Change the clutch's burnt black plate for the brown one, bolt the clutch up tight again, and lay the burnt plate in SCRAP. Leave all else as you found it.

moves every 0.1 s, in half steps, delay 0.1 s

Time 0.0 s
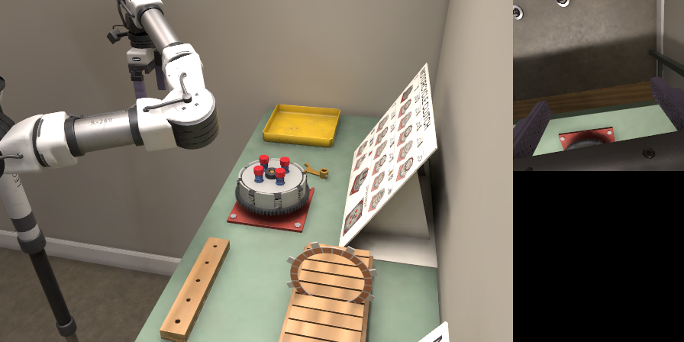C531 R435615530500600500519500598110e468591454

hold
B500502500
B500506499
B501513498
B501519497
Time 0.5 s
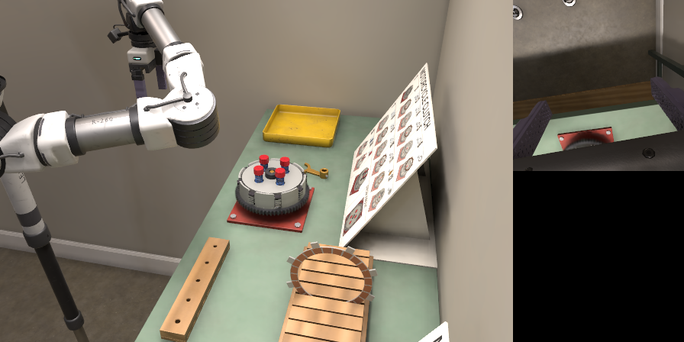C531 R436615532500600500520500598110e469591455

B501525496
B501530496
B501534495
B501537494
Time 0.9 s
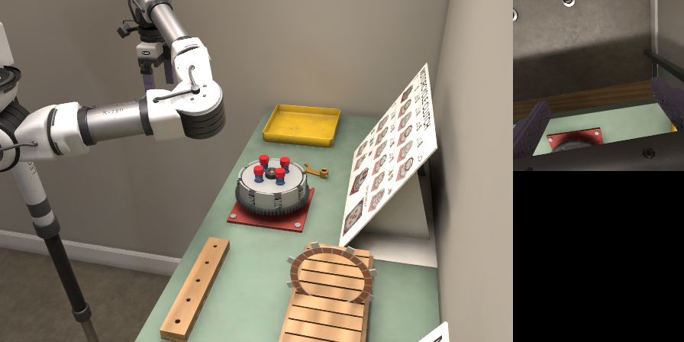C531 R439615542500600500521500598110e471591463

B502539494
B502540494
B502540494
B501540494
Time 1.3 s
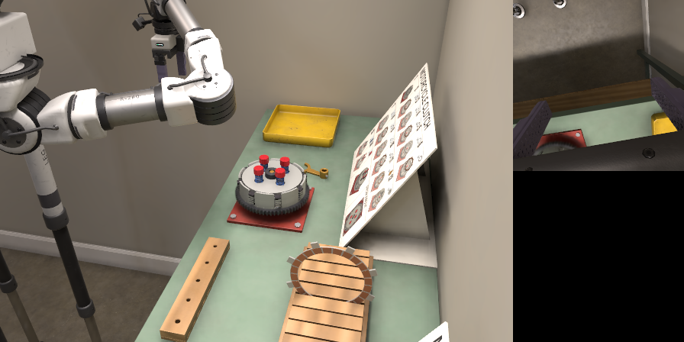C531 R445615556500600500523500597110e475591477

B501538494
B501535495
B502531495
B502527496
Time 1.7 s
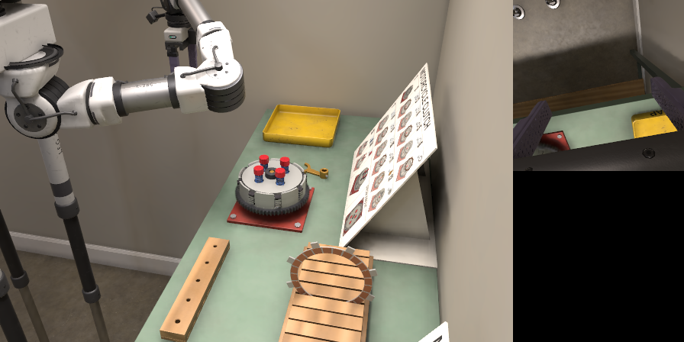C531 R451615570500600500524500597110e480591490

B501522497
B500516498
B500509498
hold
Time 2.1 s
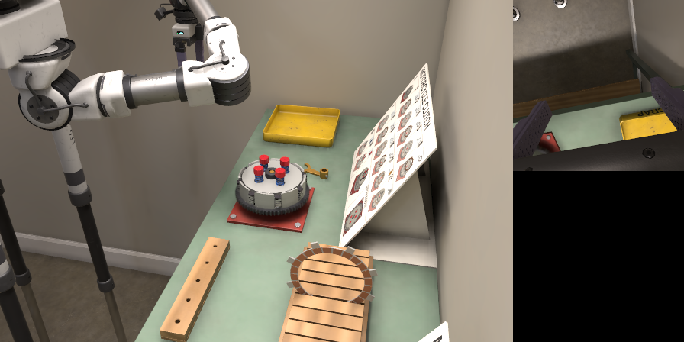C531 R454615577500600500525500597110e482591498

hold
hold
hold
hold
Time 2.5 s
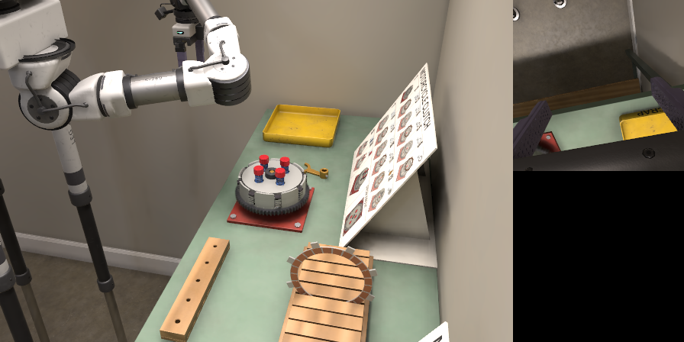C531 R454615577500600500525500597110e483591499

hold
R501500496500504500500
R515502481500520500500e499472466
R528502461500540500500e494442426
R539500437500564500500e481410392
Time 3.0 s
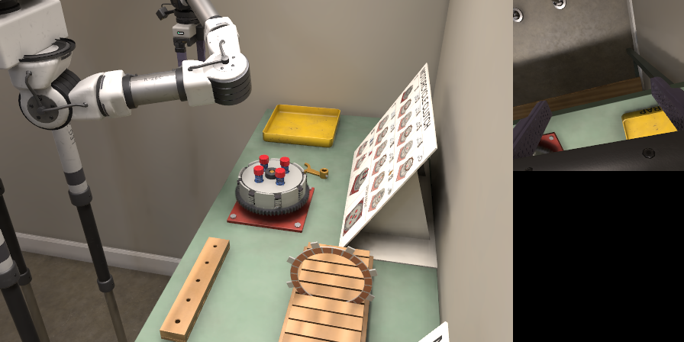C531 R455615577500600500528500596110e483589496

R546498422500580500500e464396374
R553500415500586500500e459424381
R555504414500588500500
R554504417500588500500
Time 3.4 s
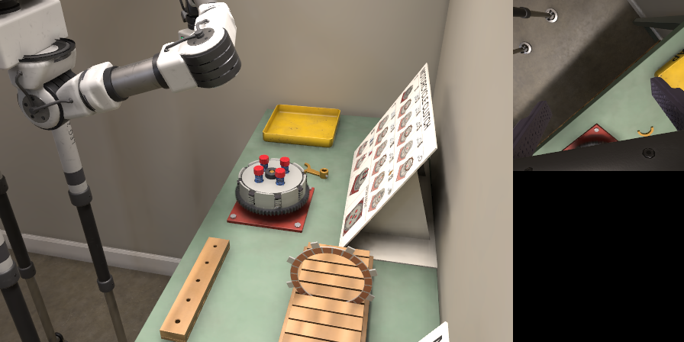C531 R464615562501600500572500570110e476570471

R550502417500588500500e464500415
R547502414500588500500e463508417
R549504409500588500500
R551504411500588500500
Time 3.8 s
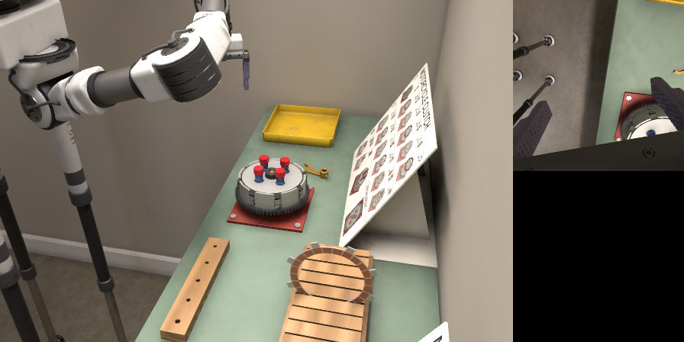C531 R477616541500600500600500501110e468569452

R553504413500588500500
R553504413500588500500
R555504412498588500500
R555506414498588500500
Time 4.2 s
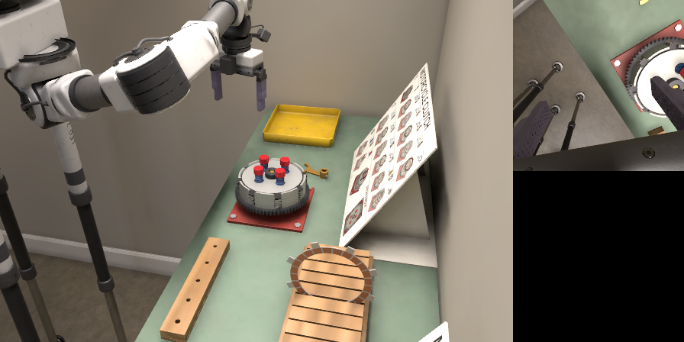C531 R488617521500600501579500438110e457567437

R556508416500588498500
R556508416500588498500
R554504419500588500500e480518475
R552502417498588500500e486526476
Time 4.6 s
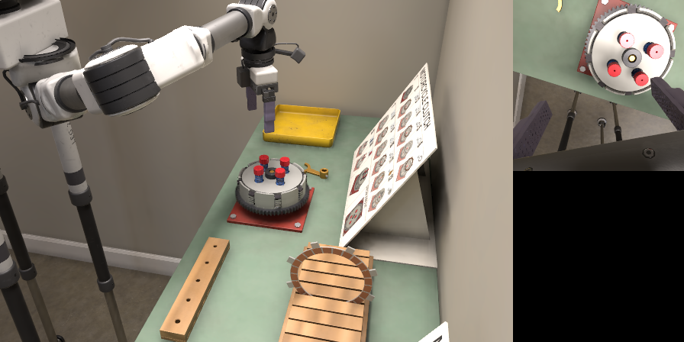C531 R498619505500600500531500405110e447564429

R549506415498586500500
R548504418500580498500
R543502428500570498500
R532502446498552500500
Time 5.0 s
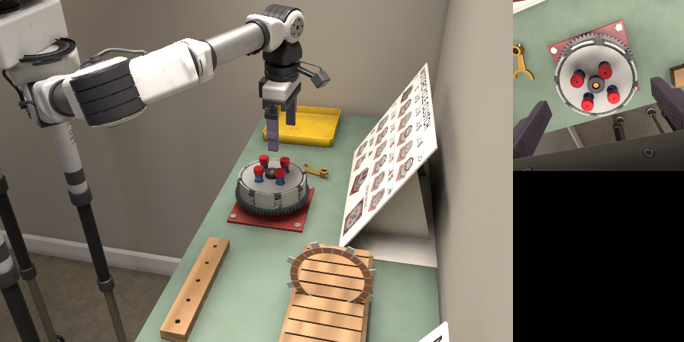C531 R511620485500600500459500409110e443566425

R523502464500536500500
R511500482500518500500
hold
hold
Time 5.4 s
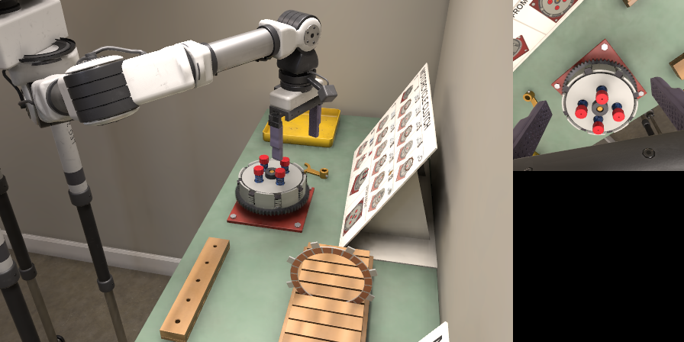C531 R516620476500600500434500425110e442565424

hold
R498490502500508498500
R494488503500518500460
R487526506500538500460e499518492
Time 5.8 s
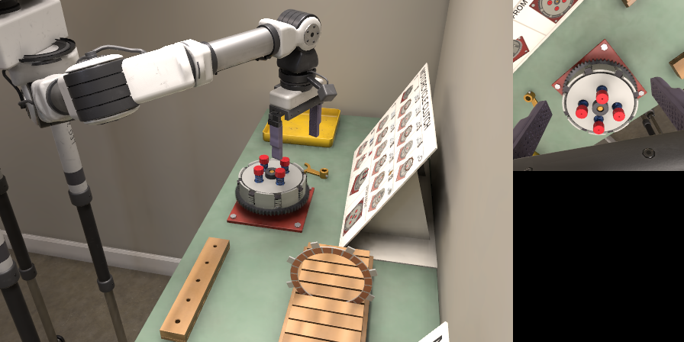C531 R516619476500600500432500426110e442565425

R478570514500560500460e501544482
R452570528500582500500e489522483
R426544544500598500460e476486490
R423528549500596500460
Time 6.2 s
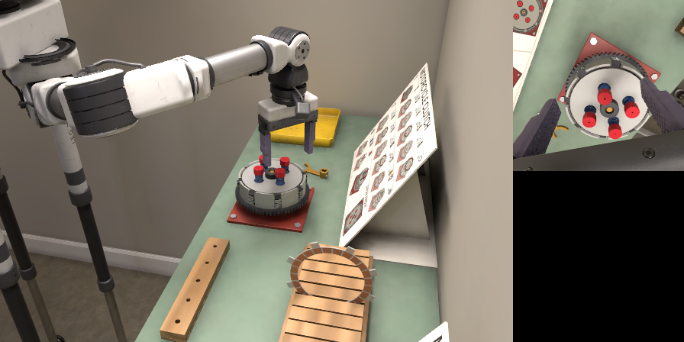C531 R510629480500600500408500462082e441569422

R438524542500584500466
R465532524500558502500
R489536508502532502500
R500536502502514500500
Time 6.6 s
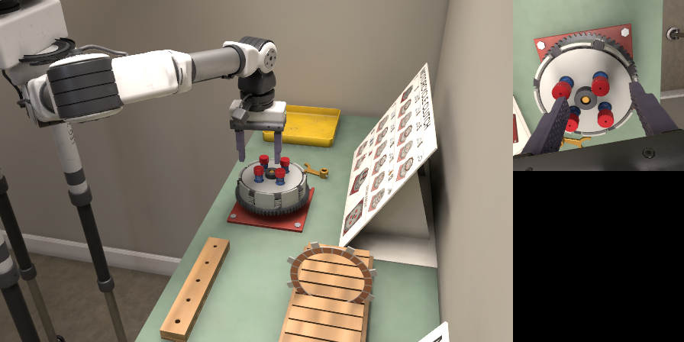C531 R497636488500600499402500521059e437563422

R502530500500504500460
R502516500500500500464
hold
hold
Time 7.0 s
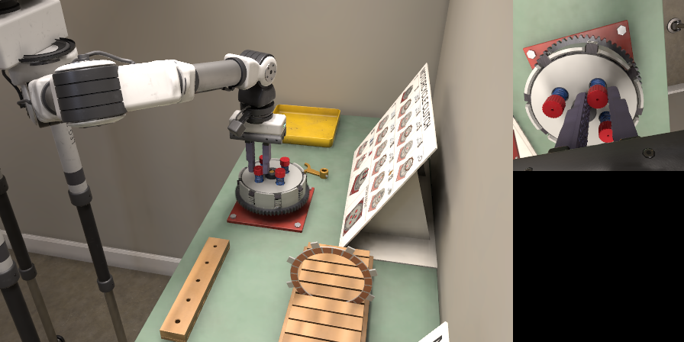C531 R497641488500600500404500527021e438566422

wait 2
R502504498500454500500
R502504498500408500500
R502504498500390500500
R504504499500388500500e504536489
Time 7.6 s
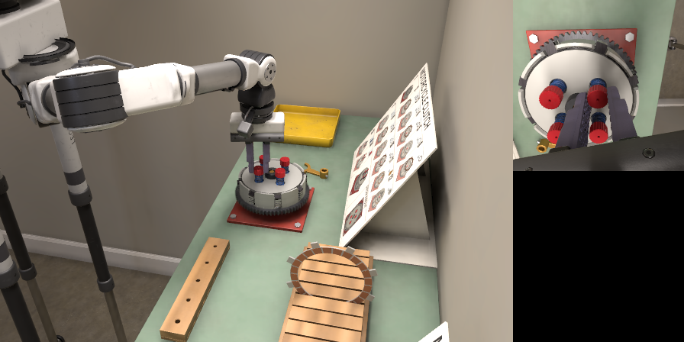C531 R497641488500600500400500495021e439568421

R504504499500388500500
R506504499500390500500
R506504499500390500500
R508504499502388500500
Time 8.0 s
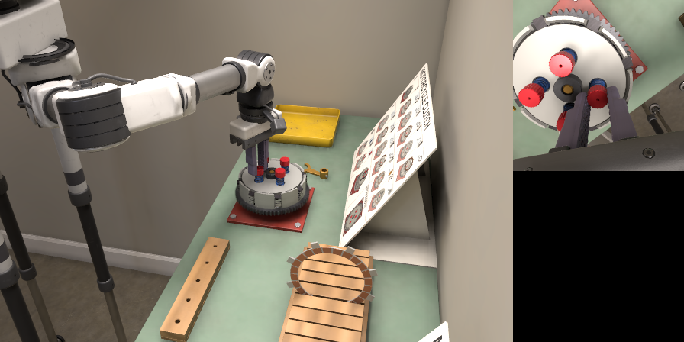C531 R496641488500600499437499423021e439574419

R508504501502388500500
R508504501502390498500
R509504503502390498500
R509504505502388498500
